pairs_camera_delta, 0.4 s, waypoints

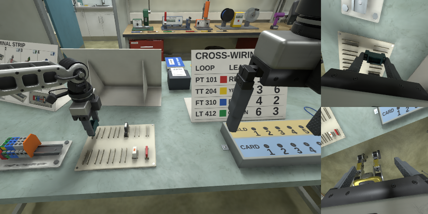R 168 24 231, 0 80 60, 100 4 -4, 110. L -240 65 562, 0 79 61, -5 -61 79, 57. Base. Camera 465, 0 -80 -60

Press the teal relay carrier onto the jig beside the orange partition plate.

R: position x=+0 y=+0 z=+0 | L: position x=-102 y=+39 z=-47 rotation rx=-0.3 ry=+0.0 rz=+0.0 grip=-10 | base forward=+0 left=+0 turn_left=+0.0
